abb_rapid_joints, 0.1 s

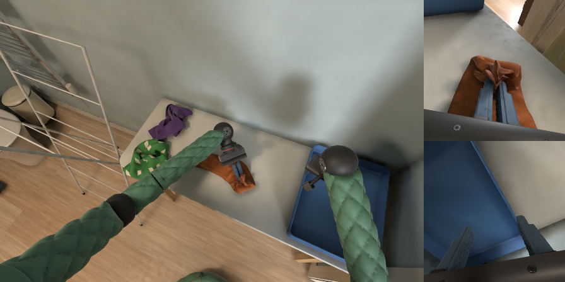R joints 24 26 -29 107 28 -107 50, 739 -212 185, 16 -5 -99, 28 96 0, 66. L joints 27 16 -33 70 82 -104 76, 688 56 26, -57 -62 -54, -74 67 0, 7. Torso joints 933. Base. Camera 368 -44 953, 41 27 -87, 43 -90 -8
T_ROB_R: MoveAbsJ [24.1,25.7,-28.7,107.0,27.9,-107.0,49.7], vmax, fine, tool0;
T_ROB_R: g_MoveTo 65.7;
T_ROB_L: MoveAbsJ [26.9,15.7,-32.9,70.2,81.5,-103.6,76.4], vmax, fine, tool0;
T_ROB_L: g_MoveTo 6.7;
Set_torso [932.7];
Set_base [0.0,0.0,0.0];

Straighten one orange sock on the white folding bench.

T_ROB_L: MoveAbsJ [26.9,15.7,-32.9,70.1,81.5,-103.6,76.4], vmax, fine, tool0;
T_ROB_L: g_MoveTo 15.8;
Set_base [0.0,-0.1,0.0];
